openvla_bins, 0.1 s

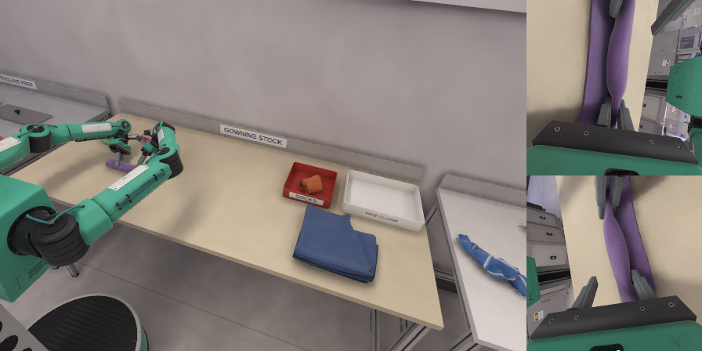R -588 -44 1359, -56 82 12, 21 0 98, 64. L -726 -51 1394, 6 96 -29, -14 -27 -95, 11. Base. Camera 901, 7 -78 -62

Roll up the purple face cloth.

128 126 127 138 131 125 147 128 128 128 128 128 128 19 128 128 128
